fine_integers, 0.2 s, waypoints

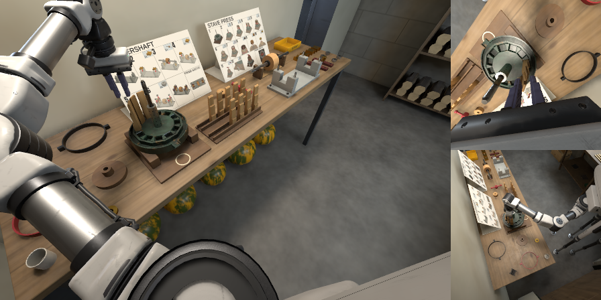R 827 149 1085, 0 0 -100, 1 100 0, 18. Base. Camera 243 -20 1417, 63 -17 -76, -26 -96 0
82686,14920,108514,-215,-31372,25,1790,0,0,0

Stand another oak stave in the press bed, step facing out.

82782,14843,108421,36,-31351,38,1790,5294,-3413,1103
